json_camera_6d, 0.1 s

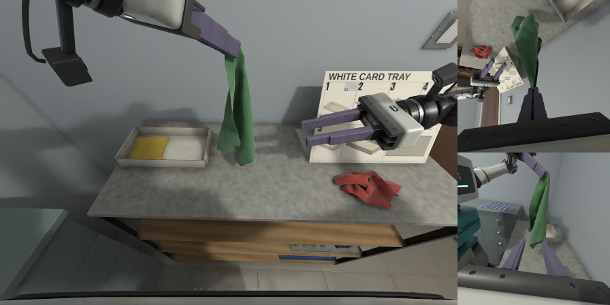R 190 -48 372, -94 15 32, 10 -74 66, 45. L 2 -175 259, 59 -16 79, -74 -49 45, 2. Base. Head 0 49. Camera 1354, 0 -66 -75
{"right": {"position": [0.190, -0.048, 0.372], "rotation": [-0.335, -0.652, -0.680, 0.102, -0.743, 0.661], "gripper": 0.045}, "left": {"position": [0.002, -0.175, 0.259], "rotation": [-0.320, 0.854, 0.411, -0.743, -0.495, 0.451], "gripper": 0.002}, "base": [0.000, 0.000, 0.000], "head": [0.000, 0.848]}

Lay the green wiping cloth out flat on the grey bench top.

{"right": {"position": [0.182, -0.048, 0.377], "rotation": [-0.333, -0.663, -0.671, 0.145, -0.739, 0.658], "gripper": 0.045}, "left": {"position": [0.002, -0.178, 0.262], "rotation": [-0.303, 0.869, 0.391, -0.777, -0.463, 0.426], "gripper": 0.000}, "base": [0.000, 0.000, 0.000], "head": [-0.001, 0.848]}
